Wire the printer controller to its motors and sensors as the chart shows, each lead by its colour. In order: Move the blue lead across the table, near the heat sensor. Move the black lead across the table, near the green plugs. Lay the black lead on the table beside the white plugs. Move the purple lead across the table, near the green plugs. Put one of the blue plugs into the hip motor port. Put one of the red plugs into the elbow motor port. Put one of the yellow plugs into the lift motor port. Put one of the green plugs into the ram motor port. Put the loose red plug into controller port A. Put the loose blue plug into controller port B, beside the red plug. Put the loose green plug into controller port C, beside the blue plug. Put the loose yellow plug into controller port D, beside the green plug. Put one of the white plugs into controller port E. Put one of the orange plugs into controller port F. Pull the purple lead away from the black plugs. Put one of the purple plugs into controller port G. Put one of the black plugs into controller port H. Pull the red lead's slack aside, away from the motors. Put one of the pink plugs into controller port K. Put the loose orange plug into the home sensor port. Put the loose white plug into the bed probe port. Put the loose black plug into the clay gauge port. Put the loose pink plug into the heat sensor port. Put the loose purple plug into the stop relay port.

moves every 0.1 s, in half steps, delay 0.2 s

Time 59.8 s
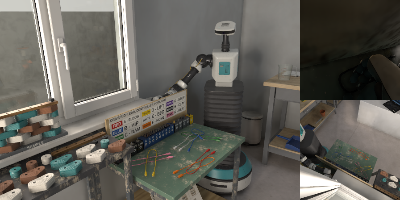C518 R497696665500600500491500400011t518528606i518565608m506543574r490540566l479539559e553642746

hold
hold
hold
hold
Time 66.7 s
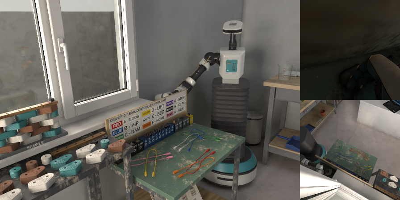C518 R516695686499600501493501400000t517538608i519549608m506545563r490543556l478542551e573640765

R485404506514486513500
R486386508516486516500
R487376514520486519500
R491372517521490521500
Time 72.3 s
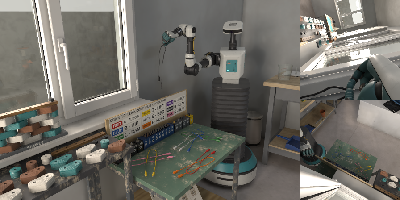C518 R522543694427569497467461414000t517538608i519549608m506545563r490543556l478542551e579593723

R541498463494480501500
R553500448494470501500
R567500440492464502500
R584498437488456502500
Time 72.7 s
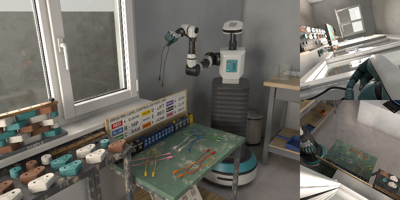C518 R530543687428568485478458412000t517538608i519549608m506545563r490543556l478542551e582594721

R597496439486452503500
R603504447488450502500
R604520452494452501500
R594546455501456497500
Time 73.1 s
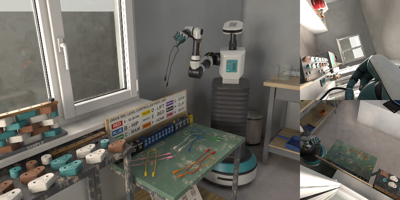C518 R547544674435564459507451413000t517538608i519549609m506545563r490543556l478542551e588599718

R581570460509462495500
R569588468517466493500
R563598477520470491500
R553602489523474492500
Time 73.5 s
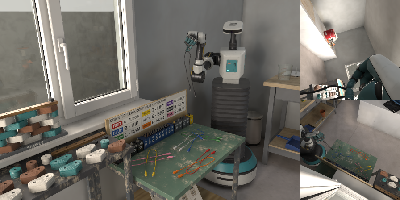C518 R564557665450568446529454416000t517538608i519549609m506545563r490543556l478542551e592610718

R547608499526476493500
R540610510527476494500
R534612516529478495500
R529612516528480493500
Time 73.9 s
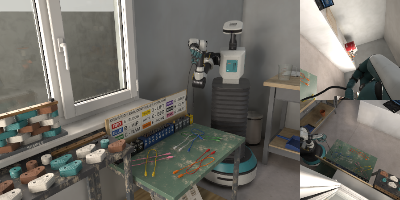C518 R574579664462579451541467415000t517538608i519549609m506545563r490543556l478542551e593622724

R529612511529482491500
R531614506530482488500
R530614501531482485500t504526480
R533612498531482481500
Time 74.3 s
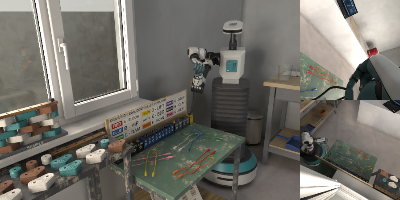C518 R580602667473589463551481416000t517538608i519549609m506545563r490543556l478542551e594634732

R535612492530482479500
R540608485528482476500
R545606477524484473500
R551598469521486468500
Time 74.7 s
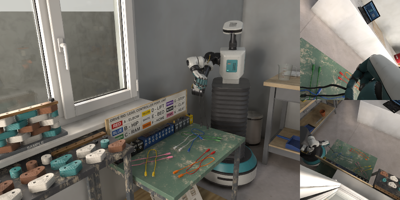C518 R587626666489597480559490420000t517538608i519549609m506545563r490543556l478542551e597641737

R560592460517488465500
R563586453514490463500
R567584451512494464500
R569584450510498465500
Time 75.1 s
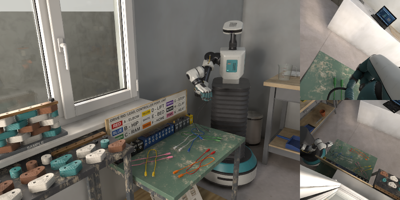C518 R599645658514599494564486424000t517538608i519549609m506545563r490543556l478542551e604645737

R570584450508502466500
R569584448508506466500
R567580447508510468500
R566580438504516470500
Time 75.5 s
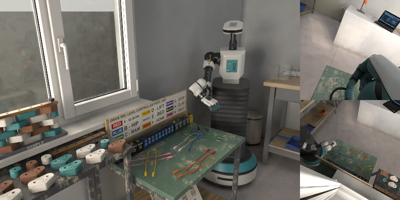C518 R613663649538593501559477423000t517538608i519549609m506545563r490543556l478542551e611645735

R563576433503522476500
R562574431502526478500
R561570437502528483500
R558566445500528488500
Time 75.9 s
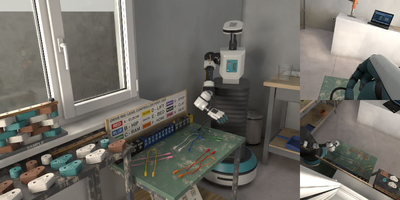C518 R626679636555584499544470415000t517538608i519549609m506545563r490543556l478542551e617643730

R553558455502526495500
R542546465499522498500
R533534473500518500500
R523522483498514501500
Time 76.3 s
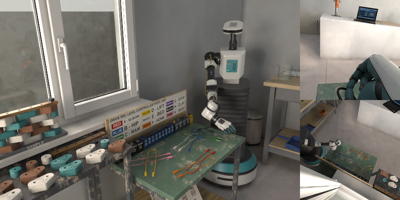C518 R637691626559580491527469409000t517538608i519549609m506545563r490543556l478542551e622639725

R514512488499508503500
R507506496499504503500
hold
hold
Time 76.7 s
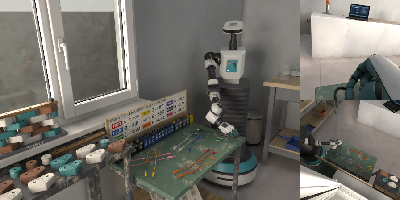C518 R640695623558580487522469407000t517538608i519549609m506545563r490543556l478542551e624637723

hold
hold
Rt503519488i504485487m500500502r500499501l500500501
Rt500499501i499507501m500499505r500500504l500499503
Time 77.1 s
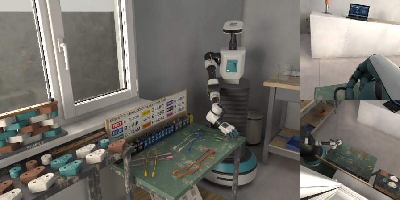C518 R640695623558580487521469407000t517538608i519549609m506545563r490543556l478542551e624637724

Rt497480505i496528505m500499509r500499506l501498507
Rt496473505i496533505m500499505r500498508
Rt498475505
Rt499487501i499510501m500500504l500500502
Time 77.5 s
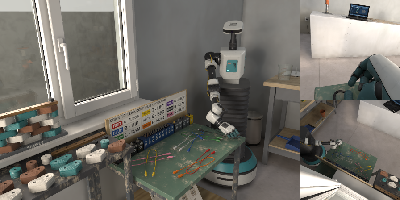C518 R640695623558580487521469407020t515523612i516573614m507544570r490541562l479540557e624637724

Rt498491500r500500502
R503502505t497492500r500500501
hold
Rt498493501
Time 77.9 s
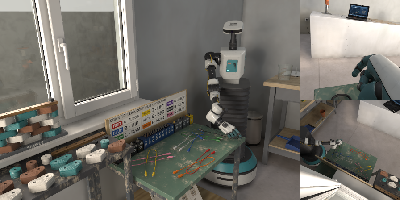C518 R640694623558580487521469407035t516513613i515583615m507544574r490540566l478539559e624637723

Rt498493500
hold
Rt498494500
hold
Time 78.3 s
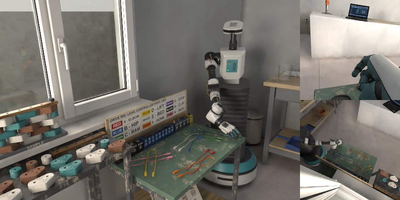C518 R640694623558580487521469407038t516510613i515583615m507544574r490540566l478539559e624637723

hold
hold
hold
Rt497496501
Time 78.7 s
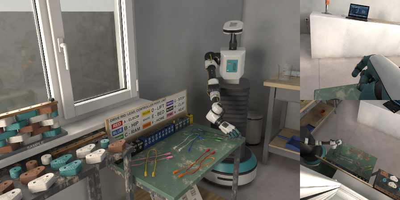C518 R640694623558580487521469407038t515510613i515583615m507544574r490540566l478539559e624637723

R503502505
R503500505
R503494505t497497500
R501486506
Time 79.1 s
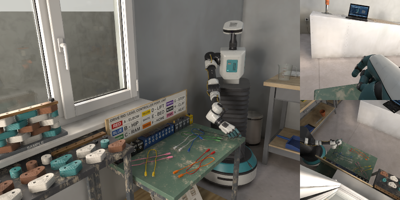C518 R640694623558581487521470407038t515510613i515583615m507544574r490540566l478539559e625637724

R500472504
R501456502t500501500
R503444501t502503500
R503438501
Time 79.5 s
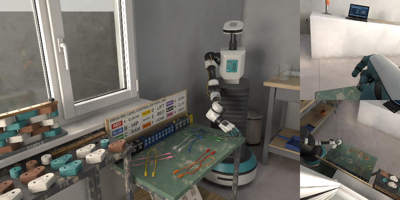C518 R640690623558580487521469407041t513508613i515583615m507544574r490540566l478539559e626640726

R504442503
R504452503
R503468501
hold
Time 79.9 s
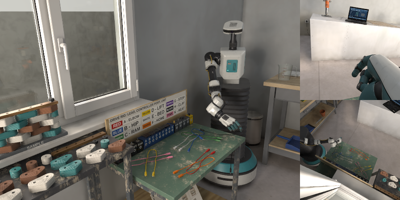C518 R640679623558581487521469407038t515511613i515583615m507544574r490540566l478539559e629642727

hold
hold
hold
hold
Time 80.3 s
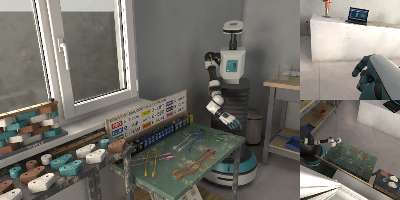C518 R640678623558580487521469407038t515511613i515583615m507544574r490540566l478539559e629642727

R501496502
hold
hold
hold
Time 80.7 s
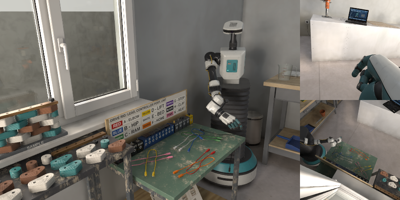C518 R640678623558580487521469407038t515511613i515583615m507544574r490540566l478539559e628642727

hold
hold
hold
hold
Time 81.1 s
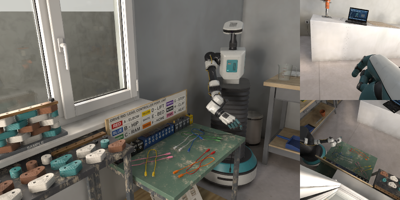C518 R640678623558580487521469407038t515511613i515583615m507544574r490540566l478539559e628642727

hold
hold
hold
hold
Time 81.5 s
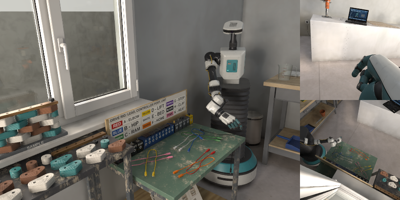C518 R640678623558580487521469407038t515511613i515583615m507544574r490540566l478539559e628642727

hold
hold
hold
hold
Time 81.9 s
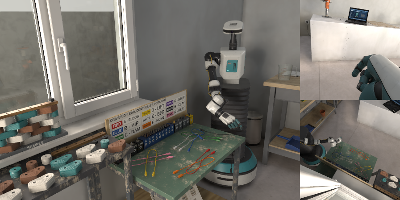C518 R640678623558580487521469407038t515511613i515583615m507544574r490540566l478539559e628642727

hold
hold
hold
hold
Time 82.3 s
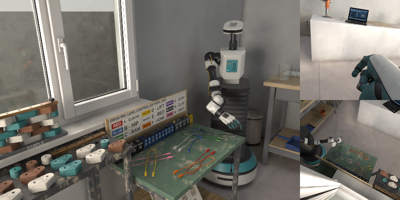C518 R640678623558580487521469407038t515511613i515583615m507544574r490540566l478539559e628642727

R496496505504500495500t501502498i501497495
R488496511508498489500t502512493i502488493
R469496522512494477500
R453496535516492471500t501509496i501490498
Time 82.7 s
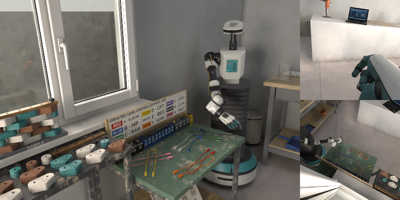C518 R639677624561579489521471407031t516514611i516578610m507544574r490540566l478539559e627642727

R436496558516492471500t501508499
R432498579511492478500i501495500
R444508597503492494500t500501499i501495498m500500499r500500499
R462516605498494508500t500499500i500498500m499500500r500499500
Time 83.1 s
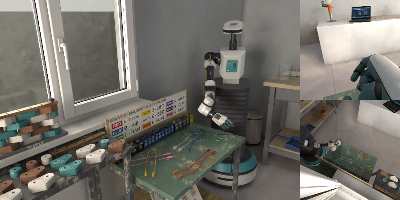C518 R628677634574567499521476405014t517526607i517568608m507544574r490540566l478540559e615644731

R475520612495498516500t500501500r500500501
R478518608496500518500t500502499i500497499r499500500
R486516590495504519500t501511496i502489495m500500497r500501498l501500498
R496512564493506520500t500501500i500501500m500500501r500501500l500500501
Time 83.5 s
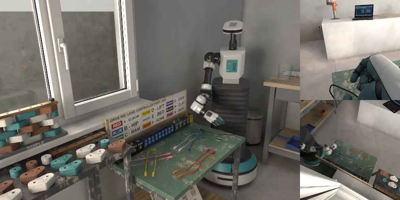C518 R621681656568573499524476406012t517527606i517565608m506544574r490540566l478540559e612657751

R503506537493508516500i499504502r500500501
R504500520494506510500m500500502
R503498510
R505496504499500503500
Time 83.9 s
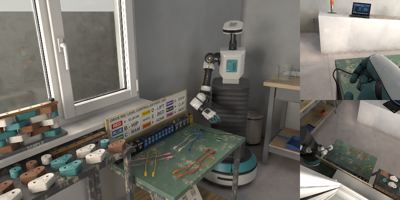C518 R620683665560580492522474406010t517529606i517565608m506543574r490540566l478539560e615662763

R503496501
hold
R501498502
hold
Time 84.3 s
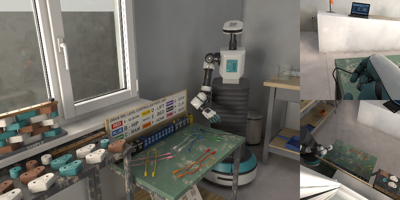C518 R620683665559581492523474406011t517529606i517566608m506543574r490540566l478539560e616663763

hold
R503498501
R503500501
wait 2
R501496502
hold
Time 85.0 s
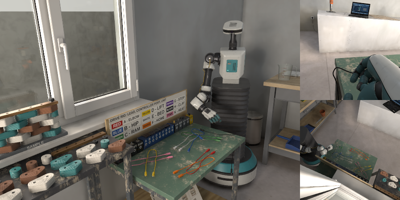C518 R620684665559581492523474406011t517529606i517566608m506543574r490540566l478539560e616663763

B502502500
B508506500
B516512499
B525519499
B532526498
B539531498
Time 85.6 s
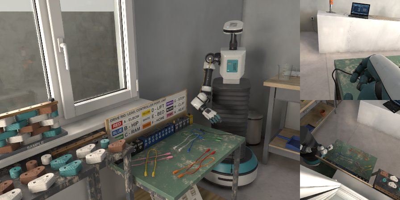C518 R621683661559580492523474406011t517529606i517566608m506543574r490540566l478539560e618663757

B544535498
B548537498
B549539498
B550539498
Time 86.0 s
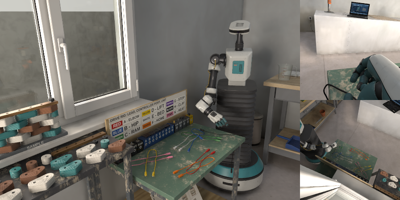C518 R628683641559581492522474406011t517529606i517566608m506543574r490540566l478539560e626663736

B547537498
B543534498
B538529498
B532525498
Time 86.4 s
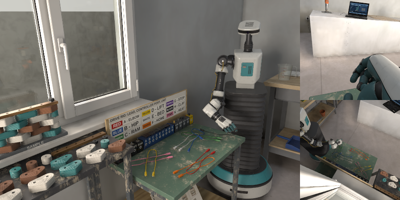C518 R636684617559581492522475406011t517529606i517566608m506543574r490540566l478539560e634663714

B524519499
B515512500
B507505500
hold
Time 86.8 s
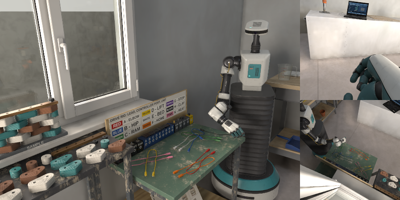C518 R640684603559581491521474406011t517529606i517566608m506543574r490540566l478539560e638663702

hold
hold
hold
hold
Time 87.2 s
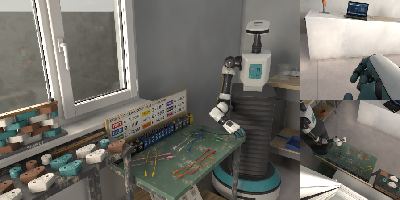C518 R640683603559580491521474406011t517529606i517566608m506543574r490540566l478539560e638663701

hold
hold
hold
hold
